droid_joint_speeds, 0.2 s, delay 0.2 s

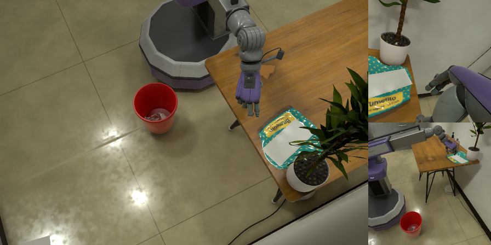R joints -83 103 243 -10 -63 37, 166 832 873, -17 17 -97, 62 78 3, 47, tips 15 17 122, 24 79 123, 6 79 123, -9 32 78, -19 32 71. Torso joints 405. Camera 586 1191 1907, -16 -36 -92, -90 44 -2

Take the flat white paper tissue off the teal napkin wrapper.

[-0.18, -0.13, 0.107, 0.10, 0.23, -0.12, 0.49, 0.000, 0.000, 0.000, 0.000, 0.000, 0.000, 0.000, 0.000, 0.000, 0.000, 0.000, 0.000, 0.000, 0.000, 0.000, 0.000]
